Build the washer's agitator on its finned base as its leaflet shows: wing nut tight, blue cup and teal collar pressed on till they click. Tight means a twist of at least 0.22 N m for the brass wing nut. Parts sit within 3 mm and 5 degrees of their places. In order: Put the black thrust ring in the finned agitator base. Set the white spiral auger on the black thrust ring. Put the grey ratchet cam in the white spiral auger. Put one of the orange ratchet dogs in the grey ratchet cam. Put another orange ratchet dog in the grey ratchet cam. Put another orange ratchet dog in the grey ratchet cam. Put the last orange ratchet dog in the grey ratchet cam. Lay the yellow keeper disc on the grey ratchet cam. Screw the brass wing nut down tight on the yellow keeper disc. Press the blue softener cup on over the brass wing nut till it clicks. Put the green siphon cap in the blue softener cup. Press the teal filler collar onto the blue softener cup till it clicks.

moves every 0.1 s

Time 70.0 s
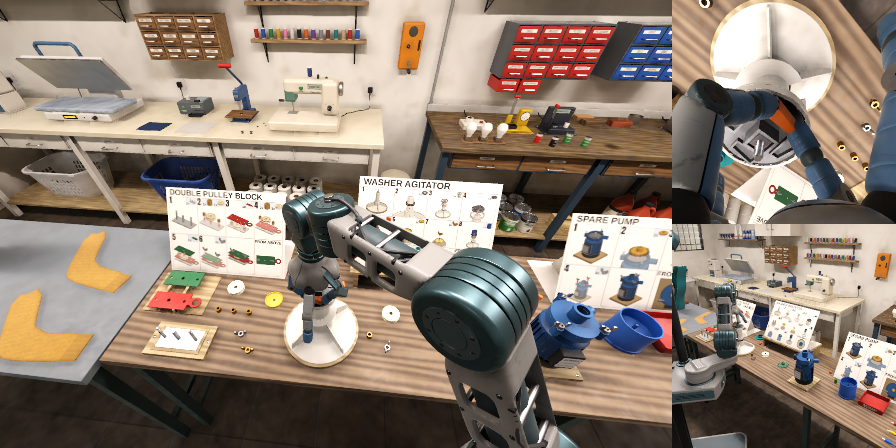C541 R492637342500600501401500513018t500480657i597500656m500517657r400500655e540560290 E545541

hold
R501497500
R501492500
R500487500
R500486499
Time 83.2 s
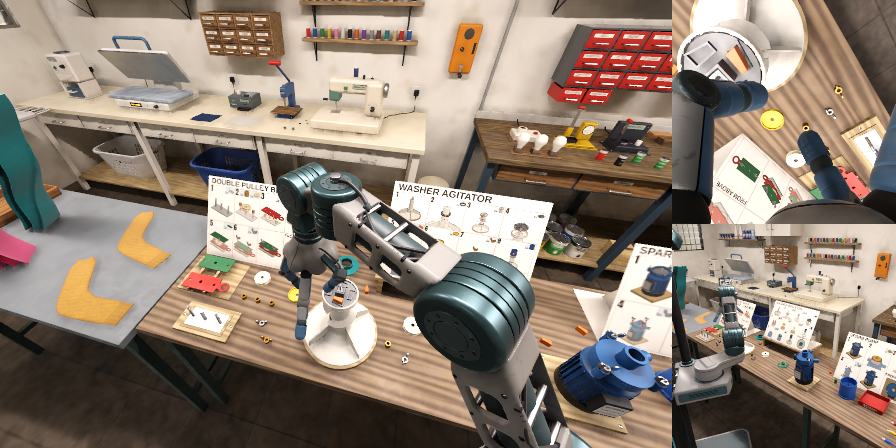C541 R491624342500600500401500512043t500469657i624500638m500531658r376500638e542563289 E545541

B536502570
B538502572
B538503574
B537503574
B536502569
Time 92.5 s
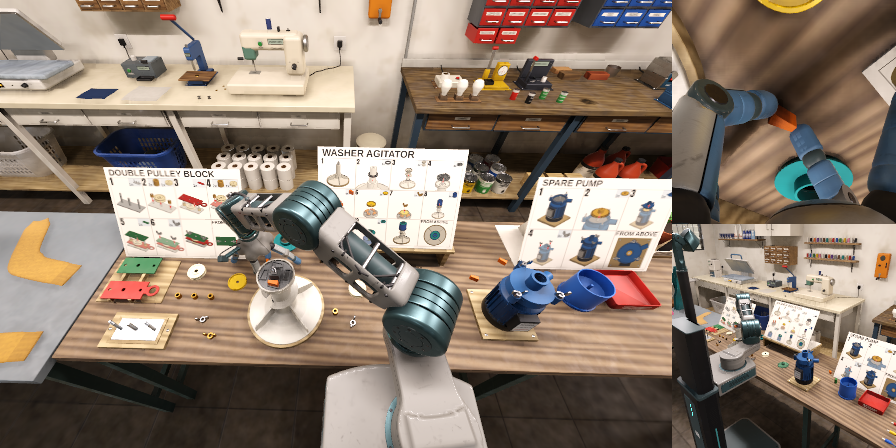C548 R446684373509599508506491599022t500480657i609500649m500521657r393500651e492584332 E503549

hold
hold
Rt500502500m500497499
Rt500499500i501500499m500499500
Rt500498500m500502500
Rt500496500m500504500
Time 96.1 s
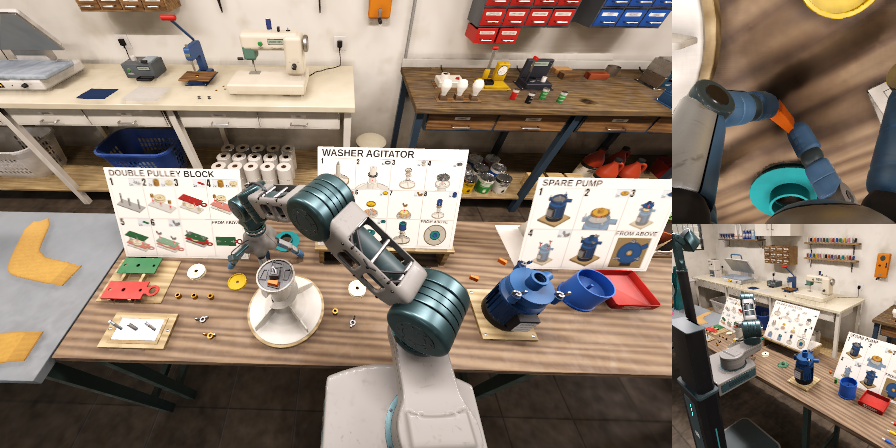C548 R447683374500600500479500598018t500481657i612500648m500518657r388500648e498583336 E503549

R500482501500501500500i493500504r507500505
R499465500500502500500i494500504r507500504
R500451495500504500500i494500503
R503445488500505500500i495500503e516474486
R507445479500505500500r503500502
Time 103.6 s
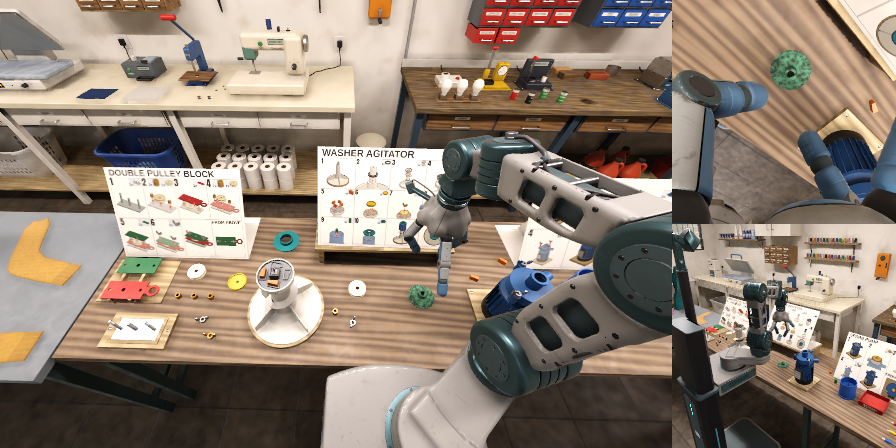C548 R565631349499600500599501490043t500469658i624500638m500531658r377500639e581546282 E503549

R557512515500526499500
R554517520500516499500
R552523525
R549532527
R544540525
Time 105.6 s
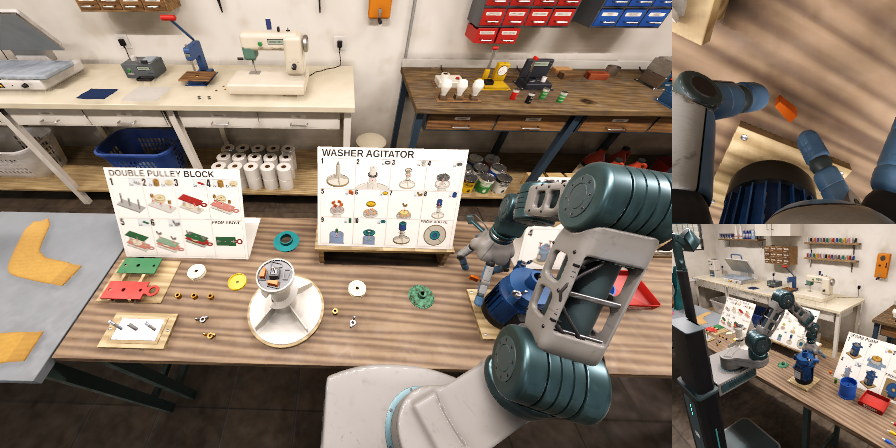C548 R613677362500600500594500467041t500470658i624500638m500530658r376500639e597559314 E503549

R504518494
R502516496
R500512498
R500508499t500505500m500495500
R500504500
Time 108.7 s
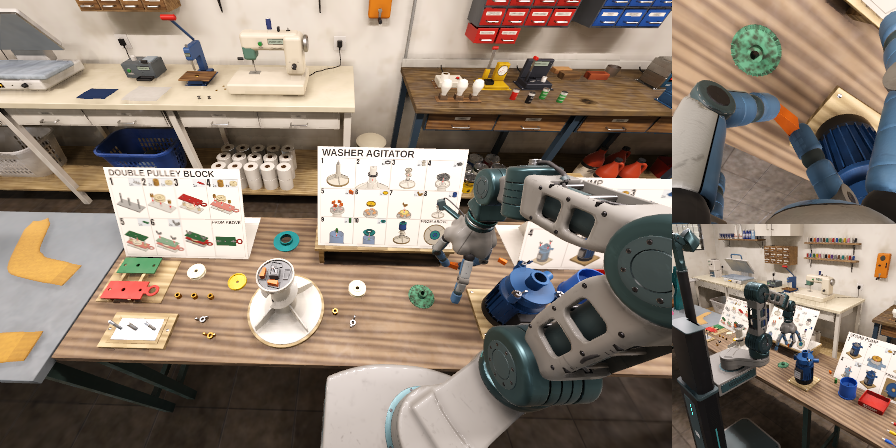C548 R578642346500600501598500481018t500482656i598500655m500519657r402500655e583546280 E503549

R444473496499470500500
R442477497498469500500
R440479496498469501500i499500501r501500501
R439479496499469501500
R440478496500469500500
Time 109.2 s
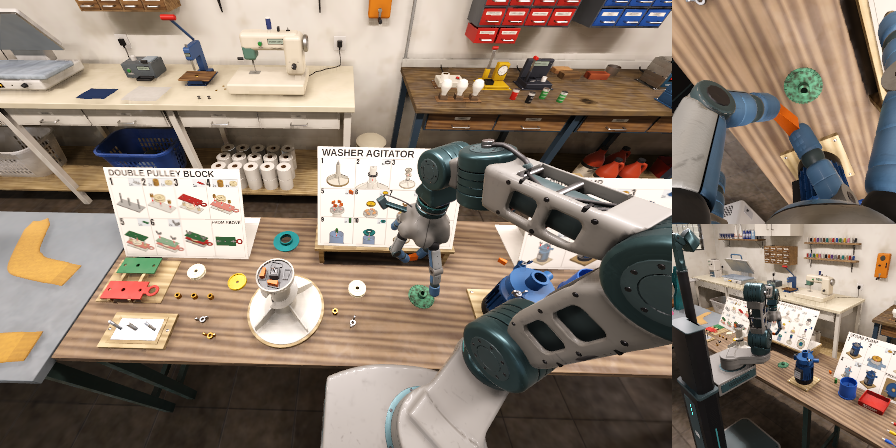C548 R547629343500600500593500536018t500482656i598500656m500519657r402500656e580546281 E503549

R440478496500469500500
R440481495499469501500
R440485495499470501500
R440490493499470500500
R440495491500470500500
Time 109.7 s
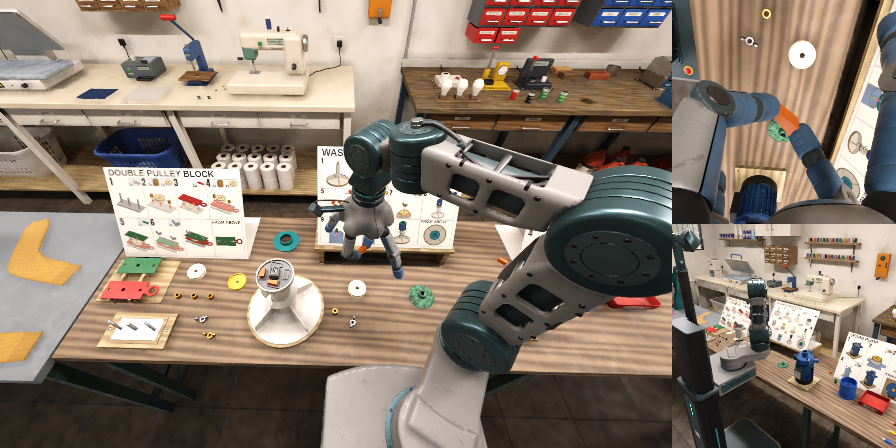C548 R515620340500600500560500580018t500482656i597500656m500519657r403500656e570546293 E503549

R439501491500470500500
R438505492500470501500
R439506493500471501500
R444505494500474501500
R455508495500484501500
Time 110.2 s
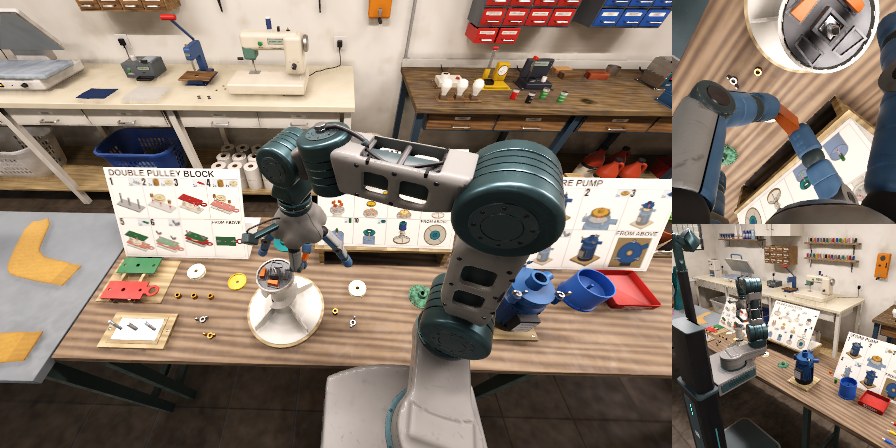C548 R484622336501600500510500599018t500482656i597500656m500519657r403500656e548547304 E503549

R466512497
R482515499t500511495m500479488
R494515500
R500510500
hold
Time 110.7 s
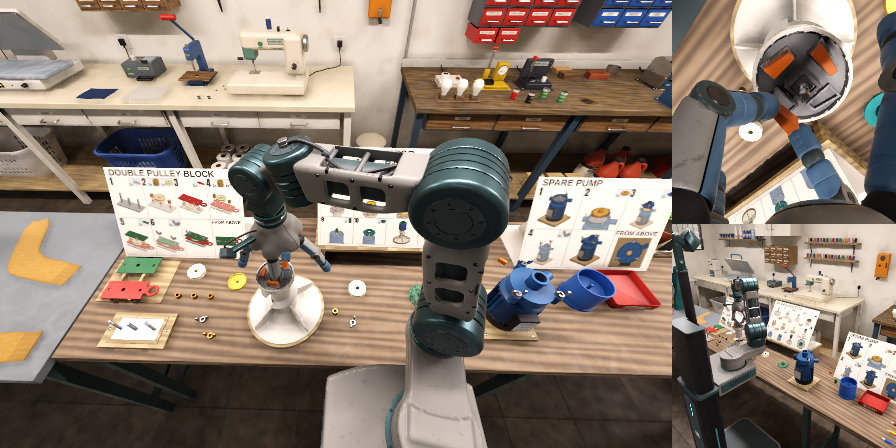C548 R474629335500600500505500600018t500482657i597500656m500519657r403500656e539548307 E503549

hold
hold
hold
hold
R500504499504500500500
R501509499508500500500
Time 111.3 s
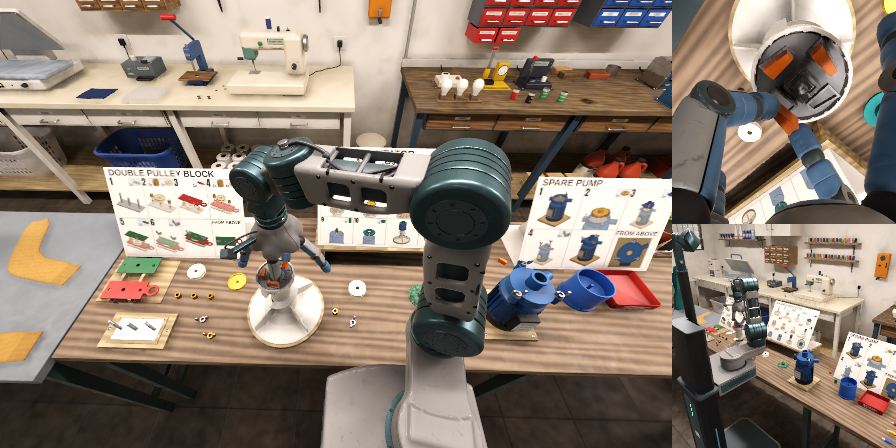C548 R474629335500600502506498600018t500482657i597500656m500519657r403500656e539548306 E503549

R501509498509500499500
R501507498509500499500
R500506498506500500500
R500504499
R501503500
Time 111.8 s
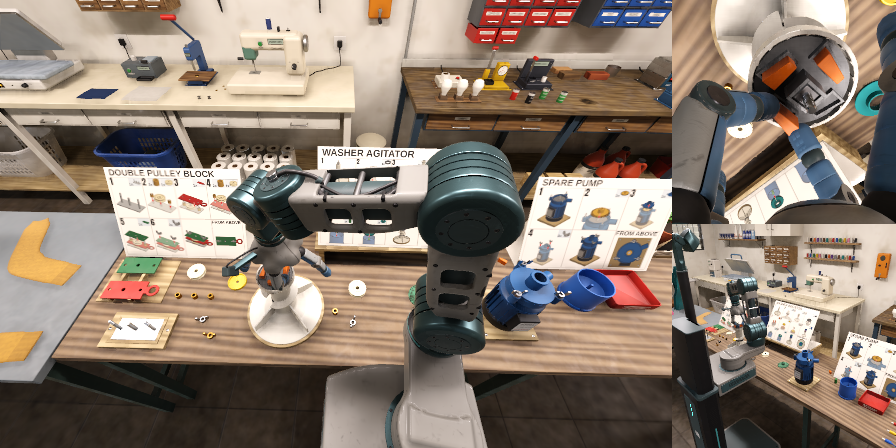C548 R474633335500599514506486599018t500482657i597500656m500519657r403500656e539548304 E503549

R501503501
R500502499
R500501498
R500501497
R500500497498500500500
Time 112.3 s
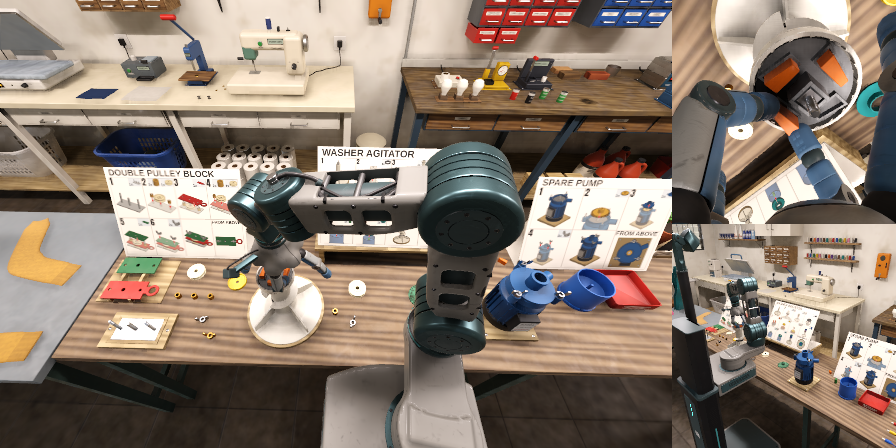C548 R475634334500599514506486599018t500482657i597500656m500519657r403500656e539548304 E503549

R500499498496500500500
R501500500495500500500
R500500500494500500500
R500501501494500500500
R500501501494499500500
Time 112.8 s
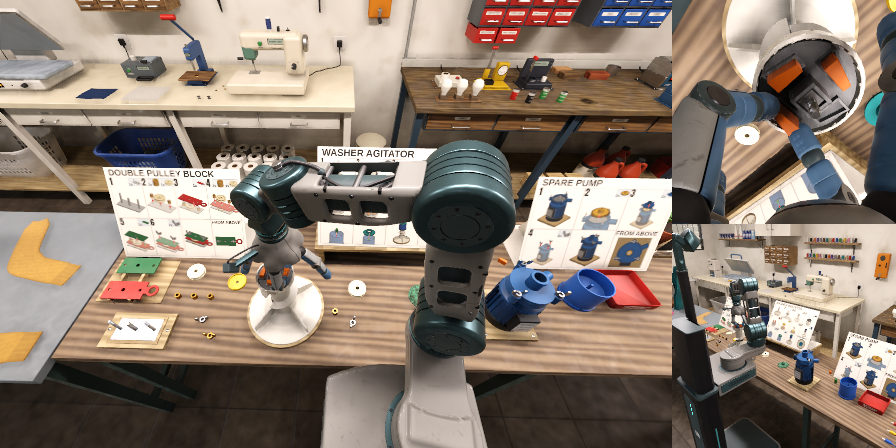C548 R475634334500600505506495600018t500482657i597500656m500519657r403500656e539548305 E503549

R501500502495500500500e501505506
R501500501497500500500
hold
hold
Rt500509496m500485492
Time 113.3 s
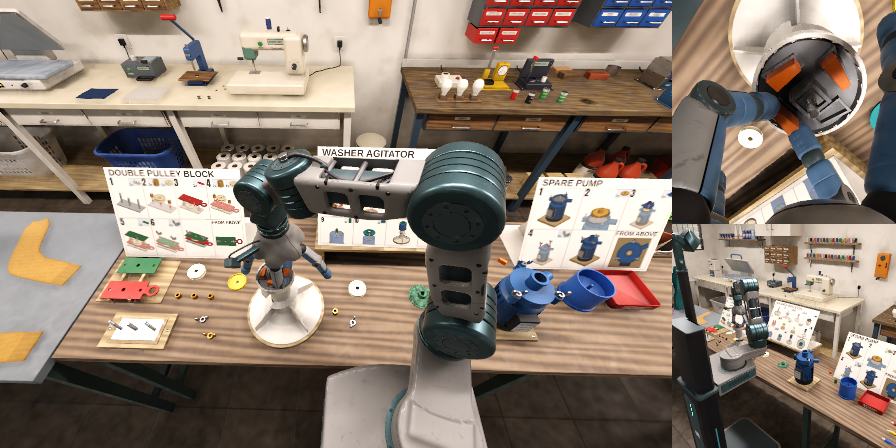C548 R475635334500600500506500600018t500482657i597500656m500519657r403500656e539550307 E503549

Rt500503499m500495498
Rt500499500m500501500
R500500500t500497500m500503500
Rt500495500m500505500
Rt500489500i513500493m500510500r487500493
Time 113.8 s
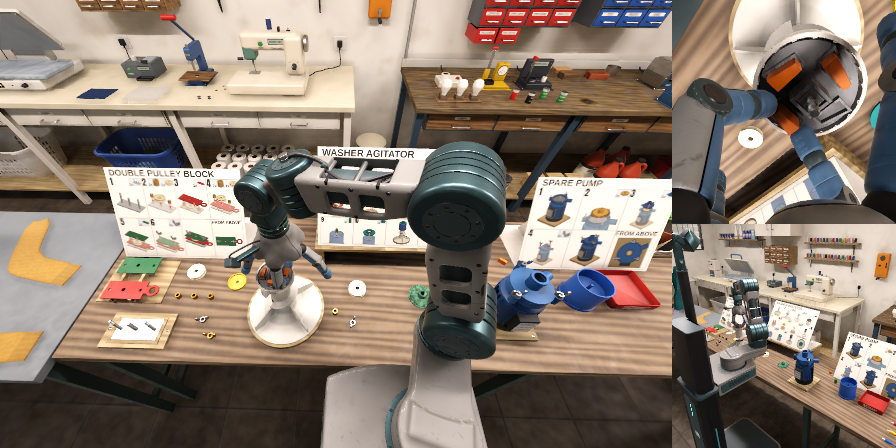C548 R475635334500600500506500600025t500478657i597500656m500522657r403500656e539550307 E503549

Rt500491500i520500488r485500491
Ri520500487r485500491
Rt500495501i515500489m500505501r486500490
Rt500496501i509500493r487500490
Ri506500495m500503501
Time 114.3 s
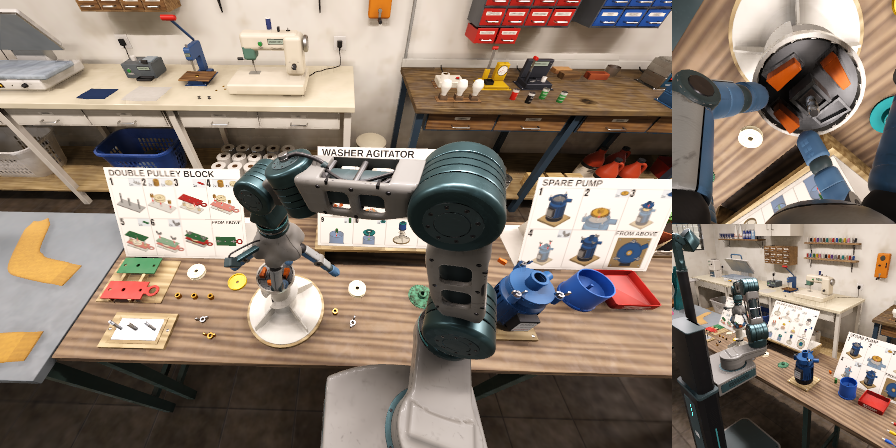C548 R475634334500600500506500600042t500470657i620500641m500530657r382500643e539550307 E503549

Rt500498501m500501501r494500495
Rt500503499i501500499m500495498r499500499
Rt500508498i497500503m500488496r503500502
Rt500510496i493500506m500485494r507500506
Rt500498502i502500498m500504502r498500498
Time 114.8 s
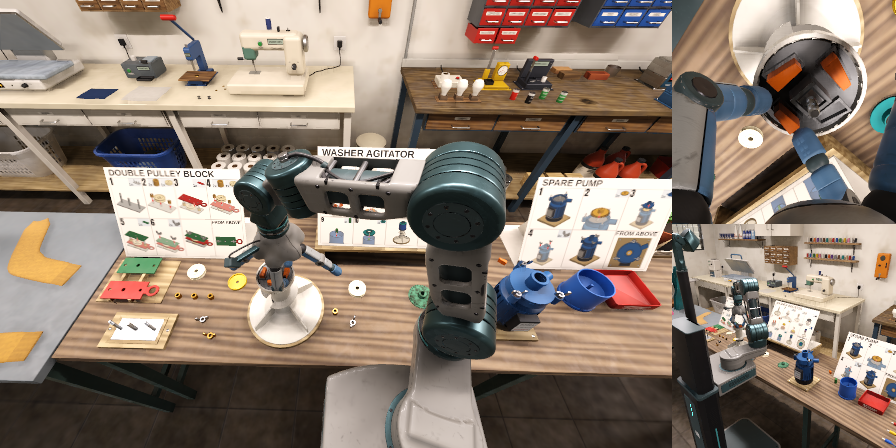C548 R475635334500600500506500600027t500475655i620500642m500521654r380500642e539550307 E503549

hold
Rm500512504
R500499500t500495501i502500498m500505501
R500497500m500503501
R503489500t500496500
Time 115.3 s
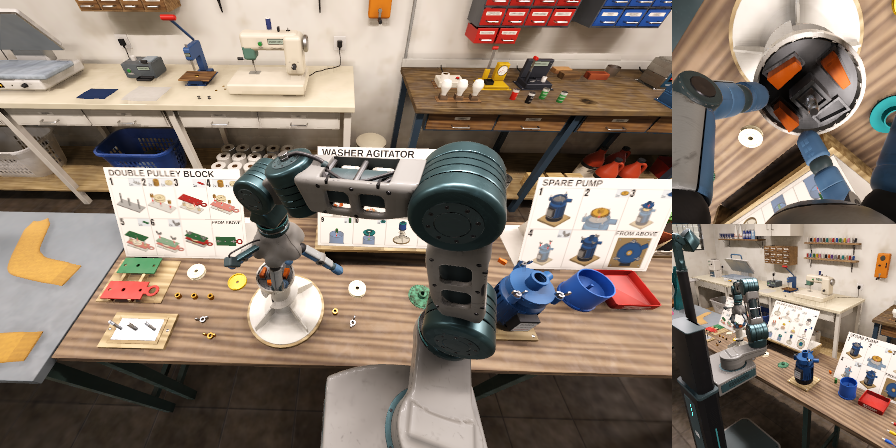C548 R475634334500600500506500600042t500469658i624500638m500530657r376500638e539549307 E503549

R508481501500501500500t500499500
R524486503500510500500t500501500
R541498505499521500500t500501500m500499500
R555504506499529500500t500502500
R562504506500534500500t500501500
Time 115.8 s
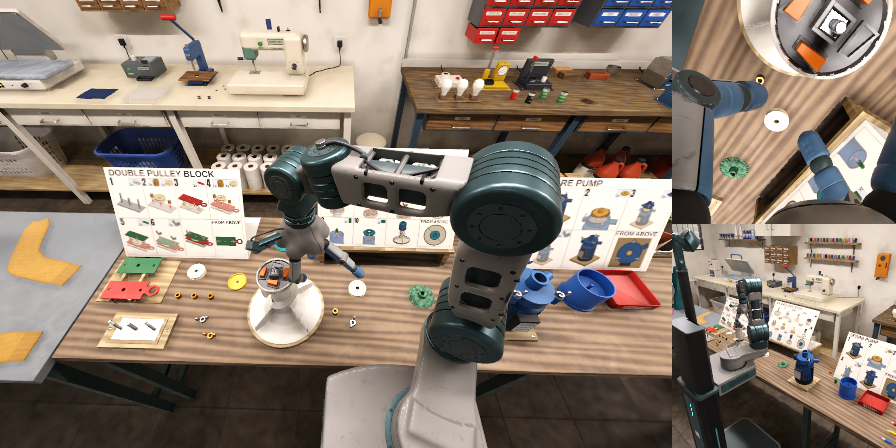C548 R491630336500600500532500595043t500469658i624500638m500531658r376500638e552547303 E503549

R565505508500536500500t500501500m500499500
R565506510500536500500m500498500
R564507513500536499500t500501500m500499500
R562508513499535499500m500498500
R562508514499535499500t500501500m500499500
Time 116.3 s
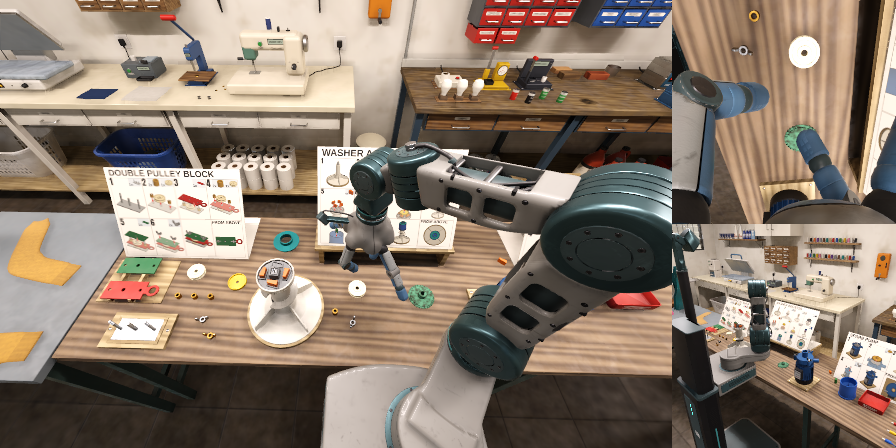C548 R524633342499600500583501555040t500471657i624500638m500529658r376500638e572546292 E503549

R564508514500536499500
R565506513500536499500t500501500
R566505512500535500500m500499500
R565504513500535500500t500501500
R563504514500536499500
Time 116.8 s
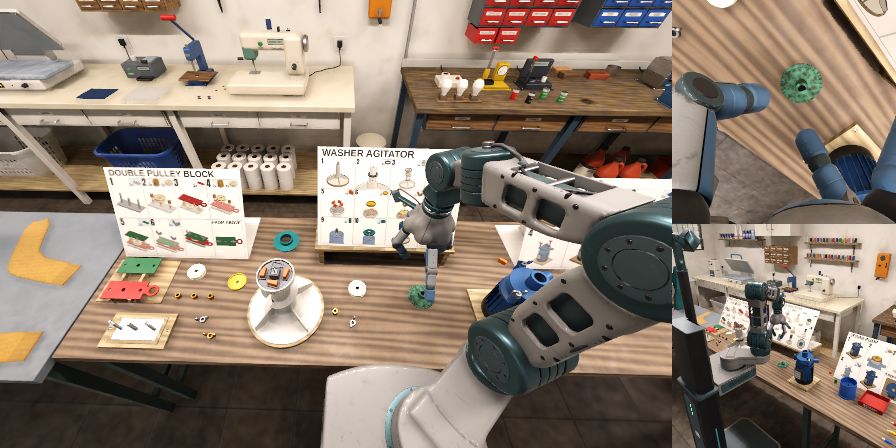C548 R559637349499600499600501492037t500472657i624500638m500528658r376500638e579546285 E503549

R561506516500535499500e509501506
R560509518501533499500
R560514520501521499500
R558518524501508499500
R556524526
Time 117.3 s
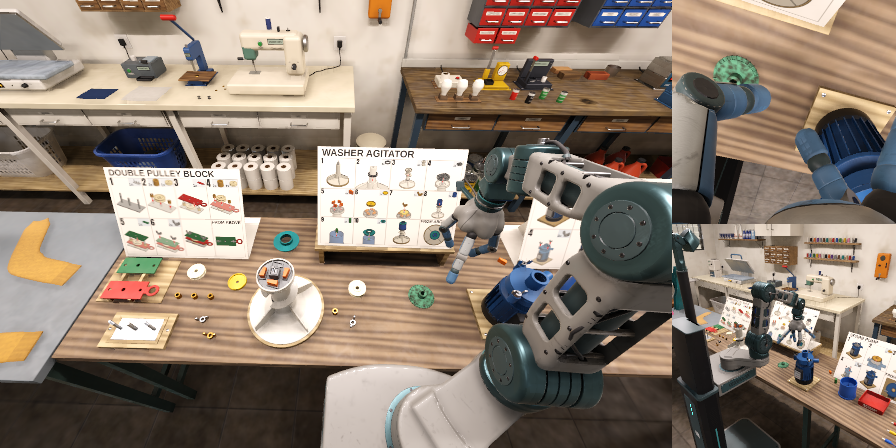C548 R591642359499600500586501448037t500472657i624500638m500527658r376500638e585548294 E503549

R555528525
R552530526
R549532527
R547534526
R546534525
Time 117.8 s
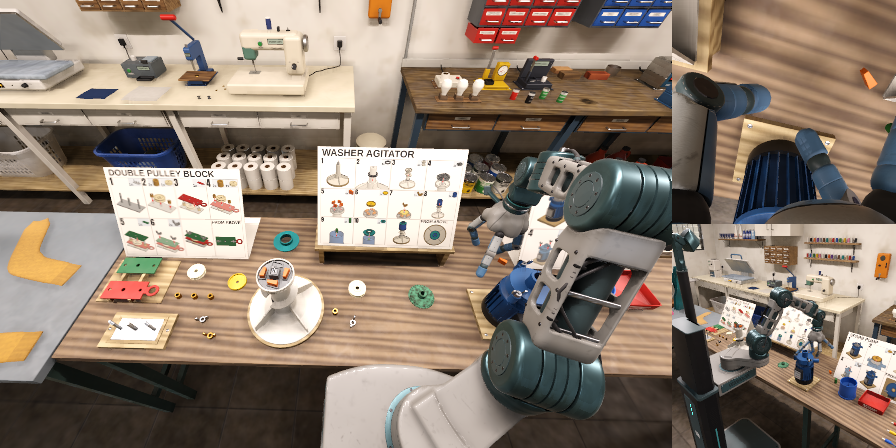C548 R619659372499600499585501448037t500472657i624500638m500527658r376500638e597558314 E503549

R542529521
R537524517e522527520
R528518513e517522514
R520513509e512516510
R510507507e505508506
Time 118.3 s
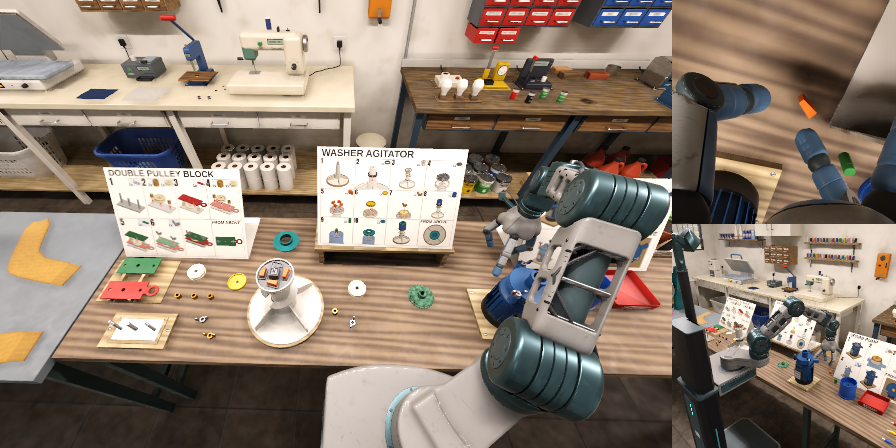C548 R637670380499600500586501448037t500472657i624500638m500527658r376500638e608570324 E503549

Re501503502
hold
hold
R503506497499501499500
R507512495499502498500
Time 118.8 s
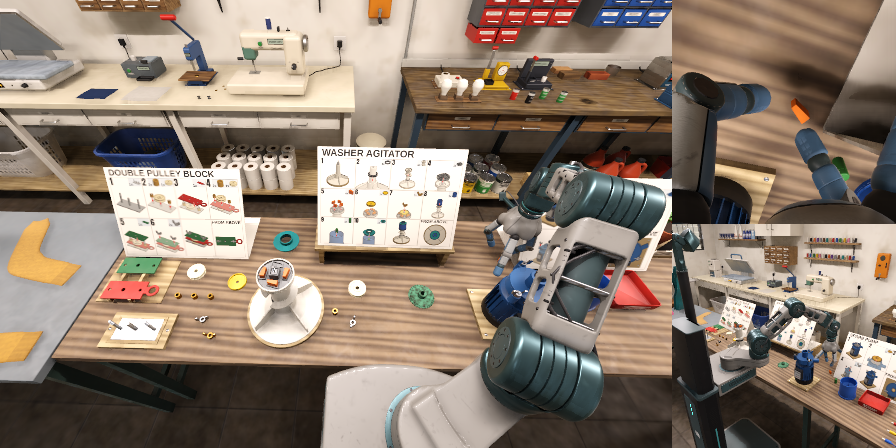C548 R638672380500600500586500448037t500472657i624500638m500527658r376500638e608571325 E503549

R510517493499503498500
R510518492499503499500
R507518493
R504516497
R502513499
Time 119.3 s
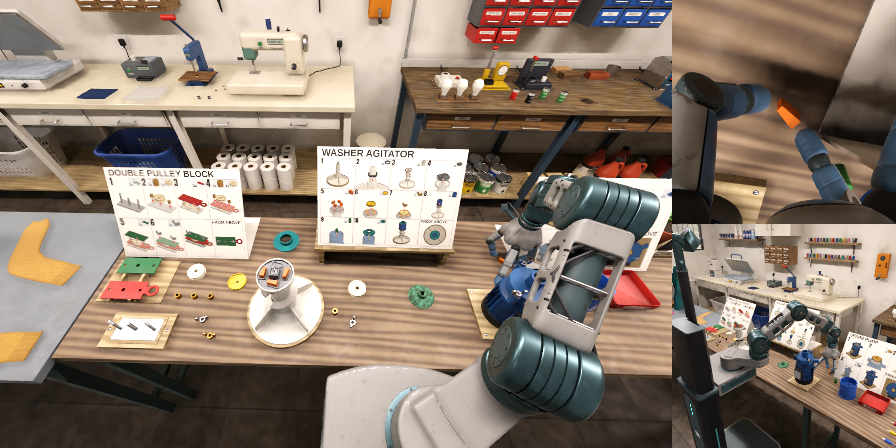C548 R643681377501600498584498445037t500472657i624500638m500527658r376500638e611575326 E503549

R501509500t500505500m500495500
hold
R500501500t500505500m500495500
Rt500505500m500494500
Rt500505500m500495500
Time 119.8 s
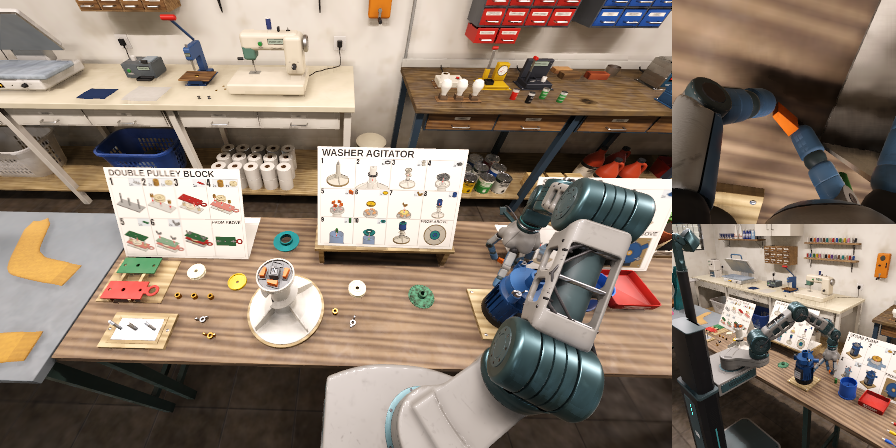C548 R643683377502600498584498445025t500478658i624500638m500522658r376500638e612577327 E503549

Rt500505500m500494500
Rt500501499m500497499
Rt500503498i496500504m500493497r504500503
Ri494500505r506500505
Rt500505498i493500506m500493497r506500505
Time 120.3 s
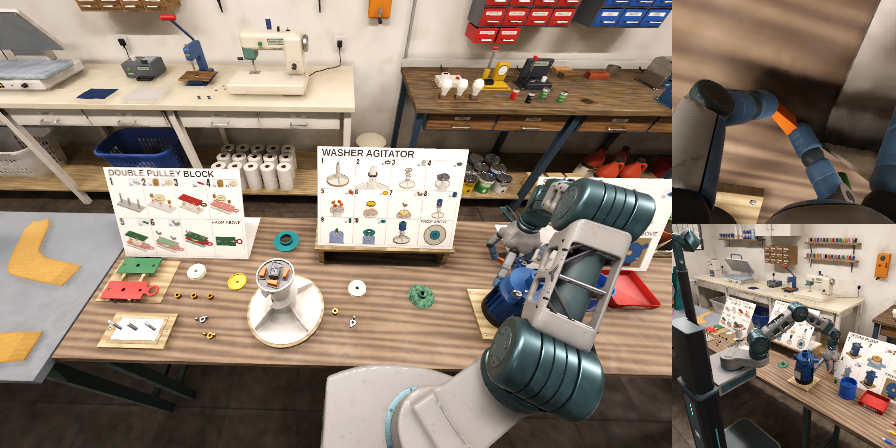C548 R643683377502600498584498445020t500480657i621500641m500519658r379500640e612577327 E503549

Ri494500505r505500504
R499499500t500506498i493500505m500491496r505500504
R492493501t500510495i494500504m500485492r505500504
R483487502t500515493i494500504m500477488r506500505
R471482502i493500505r507500505
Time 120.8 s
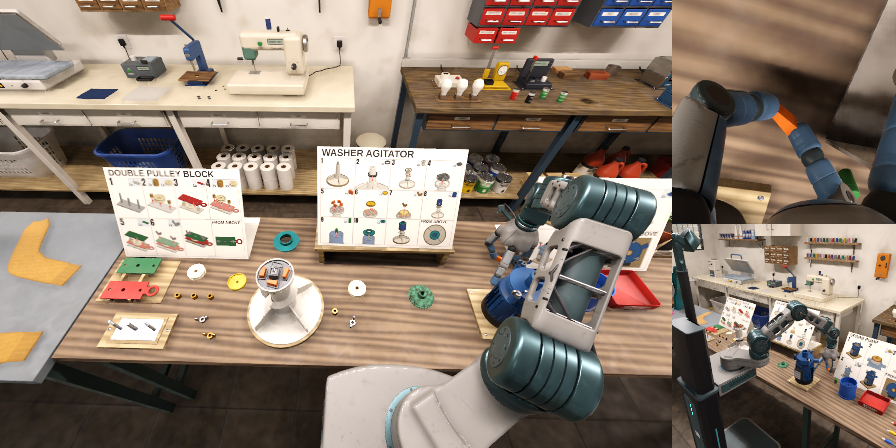C548 R640681377502600499584498445019t500481657i612500648m500519658r387500647e609574326 E503549

R462478502i493500505r507500505
R457470499i493500504m500477487r507500505
R456462494i495500503r507500504e474472480
R461455488i496500502r503500502e477472472
R468451483500499500500i496500502r499500499e480473467
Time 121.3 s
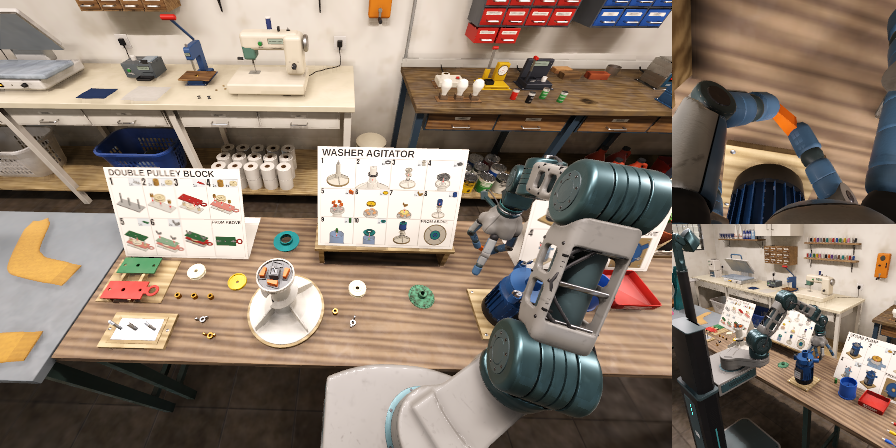C548 R619663375502600499584498445018t500482657i603500653m500519658r396500653e597560318 E503549

R473449480499493500500r501500500
R476448478499485501500
R479450477499476501500i497500501r503500502
R480452476499469501500i497500501r504500502
R478453478499465500500
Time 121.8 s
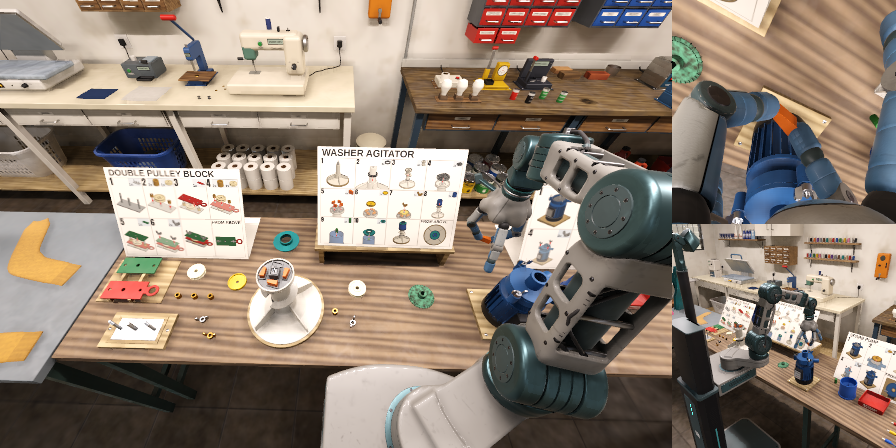C548 R606637364503600501597498475018t500482657i598500655m500519658r398500654e588549297 E503549

R475455480498465500500r501500500
R467461484498465501500r502500500
R458468488499465501500
R451477491499464501500r503500501
R446486493499464500500
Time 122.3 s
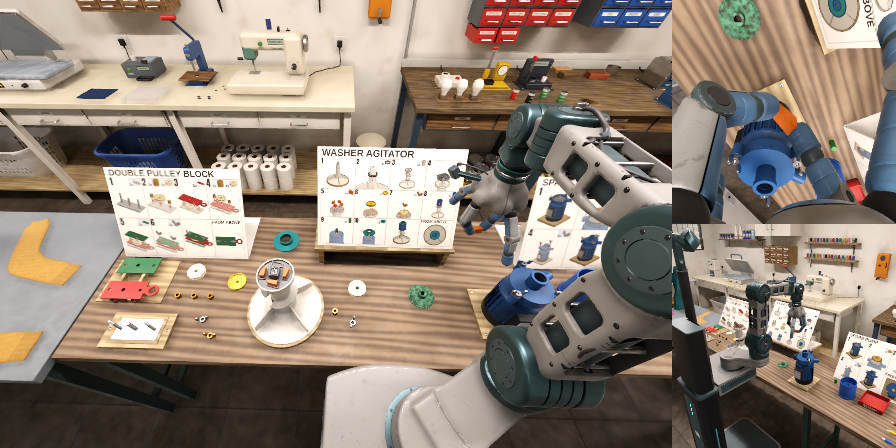C548 R587618355502600502592497538018t500482657i597500656m500519658r402500655e583546283 E503549

R444495497498465500500
R442500500498465501500
R443500502499465501500
R444499501500465501500
R444499501499465501500
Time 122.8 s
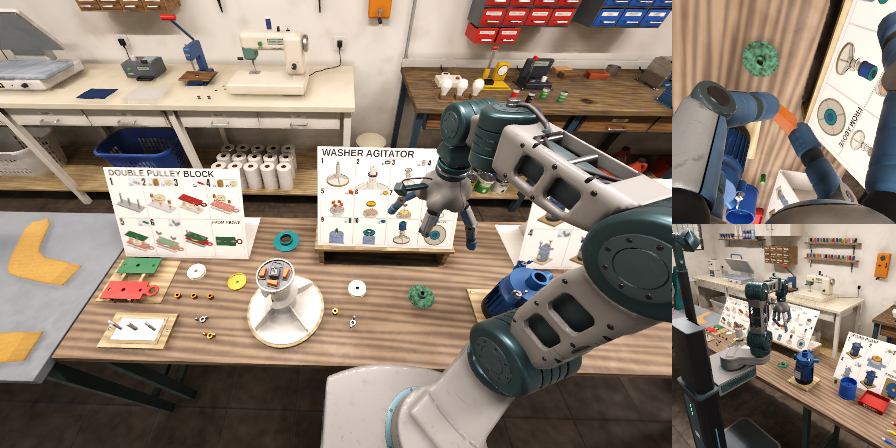C548 R557617355501600501550498586018t500482657i597500656m500519658r403500656e579546285 E503549

R443499502499465501500
R443499502500466501500
R444499500500466500500
R444500501500465500500
R444501502499465500500
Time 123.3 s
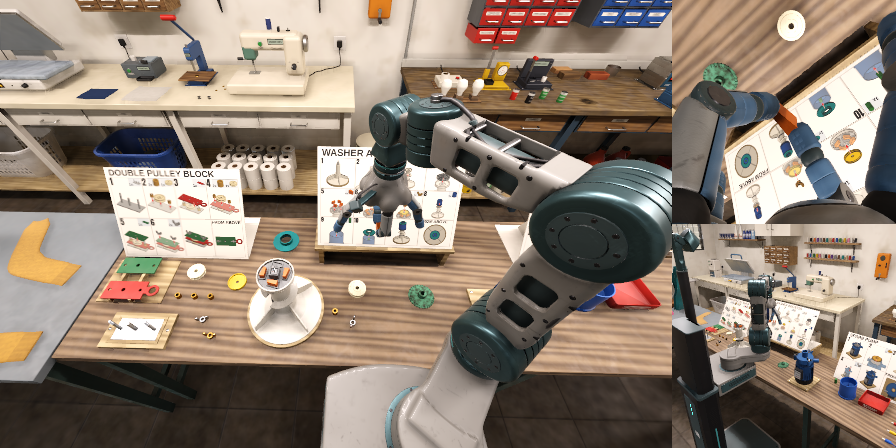C548 R527616355501600501488499599018t500482657i597500656m500519658r403500656e569546296 E503549

R444501499499466501500
R445500495500466501500
R445502491500466501500
R445505488500466500500e470506515
R446508485500465500500e469508513
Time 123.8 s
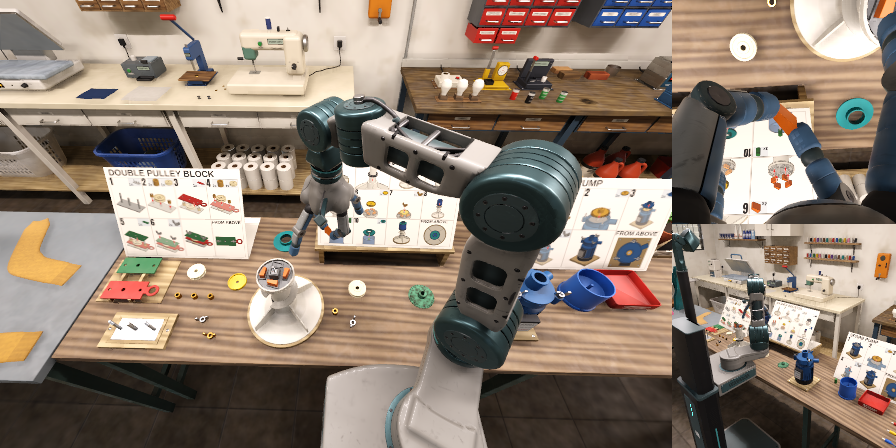C548 R497618352501600500431500573018t500482657i597500656m500519658r403500656e553548306 E503549

R449509482500465500500
R448509482500466501500
R449510483500468501500
R458513485500471501500
R469515487500475500500
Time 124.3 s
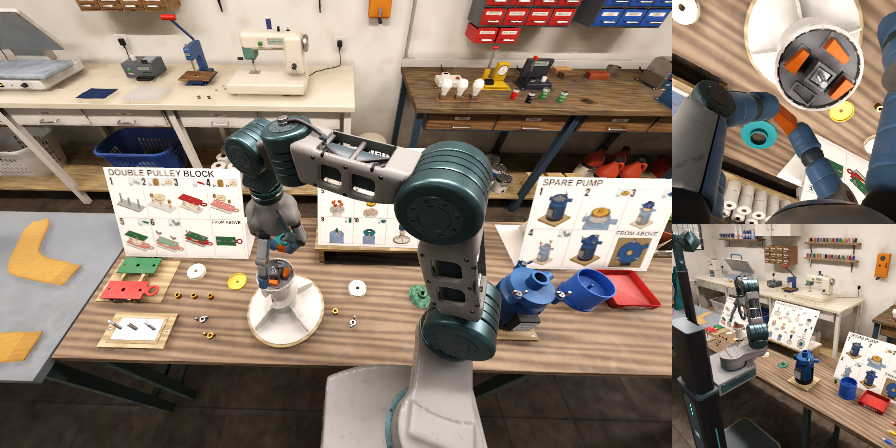C548 R471623343501600500402501520018t500482657i597500656m500519658r403500656e535552311 E503549

R483516493500482500500
R495515498500488501500
R501510500500494501500
hold
hold
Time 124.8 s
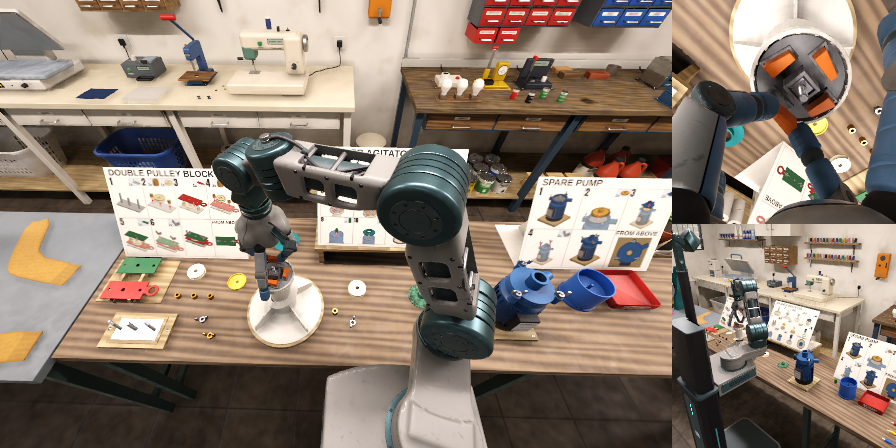C548 R467629341500600500400500500018t500482657i597500656m500519658r403500656e531553311 E503549

hold
hold
hold
R502504501500503504500
R504508502500505508500
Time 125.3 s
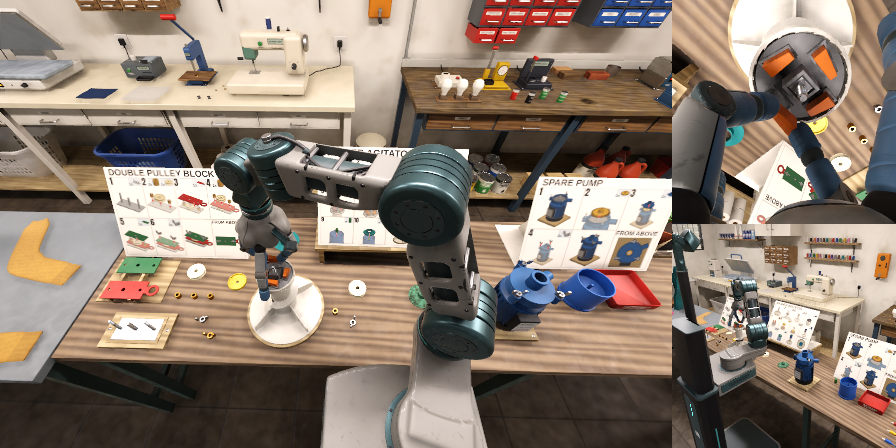C548 R467630341498600500400498502018t500482657i597500656m500519658r403500656e533553311 E503549

R505509501500503510500
R503507500500501509500
R501505500500500506500
R500504501
R500503500
